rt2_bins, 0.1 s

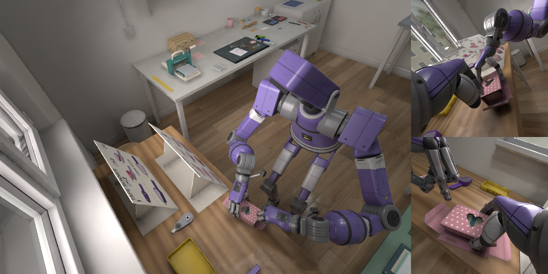R 496 -54 28, 9 30 -95, 99 2 10, 62, tips 15 9 124, 21 86 125, 4 86 125, -13 86 121. L 496 43 82, 11 -45 -88, -20 86 -47, 0, tips 25 -47 83, 17 -53 126, 6 -44 76, -10 -40 69. Base. Camera 896 188 1001, -47 -50 -73, -66 74 -9

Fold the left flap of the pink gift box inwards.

0 128 128 128 128 128 128 129 128 128 128 128 128 128 128 128 128 128 128 128 128 128 127 128 128 128 255 128 128 128 128 128 128 128 128 128 128 128 128 128 128 128
